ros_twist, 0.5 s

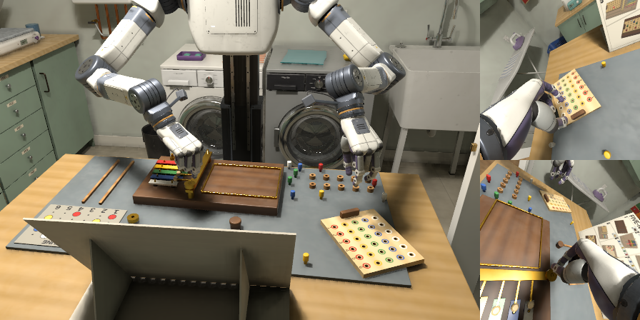R 540 -57 962, 0 2 -100, 47 88 2, 0, tips 25 49 121, 17 54 126, 6 42 71, -10 43 56, -22 42 51. L 561 342 988, 0 0 -100, -91 -41 1, 12, tips 11 -26 124, 21 -72 125, 6 -34 78, -12 -67 121, -18 -33 68. Base. Camera 1418 181 1490, -87 -11 -48, -12 99 -2

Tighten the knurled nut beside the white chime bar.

right_twist: {linear: {x: 0.000, y: 0.000, z: 0.000}, angular: {x: 0.00, y: 0.00, z: 0.00}}
right_gripper: {position: 0.096}
right_thumb: {thumb_x: -0.003, thumb_y: -0.093, thumb_z: -0.008}
right_index: {index_x: 0.011, index_y: 0.076, index_z: -0.006}
right_middle: {middle_x: 0.002, middle_y: 0.127, middle_z: 0.074}
right_ring: {ring_x: 0.000, ring_y: -0.003, ring_z: 0.013}
right_little: {little_x: 0.000, little_y: -0.003, little_z: 0.015}
left_twist: {linear: {x: 0.000, y: 0.000, z: 0.000}, angular: {x: 0.00, y: 0.00, z: 0.00}}
left_gripper: {position: 0.012}
left_thumb: {thumb_x: 0.000, thumb_y: 0.000, thumb_z: 0.000}
left_index: {index_x: 0.000, index_y: 0.000, index_z: 0.000}
left_middle: {middle_x: 0.000, middle_y: 0.000, middle_z: 0.000}
left_ring: {ring_x: 0.000, ring_y: 0.000, ring_z: 0.000}
left_little: {little_x: 0.000, little_y: 0.000, little_z: 0.000}
cmd_vel: {linear: {x: 0.000, y: 0.000}, angular: {z: 0.000}}
